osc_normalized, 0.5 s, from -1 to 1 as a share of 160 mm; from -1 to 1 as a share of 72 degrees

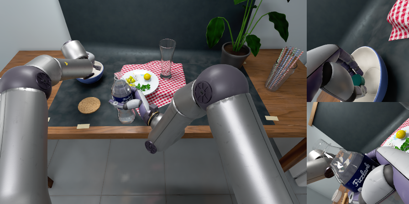R 539 194 136, 4 100 0, 100 -4 -3, 38, tips 17 28 135, 26 86 137, 6 80 136, -15 84 133. L 771 391 58, 8 33 -94, -100 5 -7, 24, tips 16 -34 137, 24 -73 138, 6 -77 137, -13 -70 134. Camera 74 13 635, 67 5 -74, 7 -100 -1

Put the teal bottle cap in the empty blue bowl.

[0.000, 0.000, 0.000, 0.000, 0.000, 0.000, 0.55, 0.000, 0.000, 0.000, 0.000, 0.000, 0.000, 0.000, 0.000, 0.000, 0.000, 0.000, 0.000, 0.004, 0.032, -0.157, 0.015, -0.003, -0.079, 0.84, 0.000, 0.000, 0.000, 0.000, 0.000, 0.000, 0.000, 0.000, 0.000, 0.000, 0.000, 0.000]
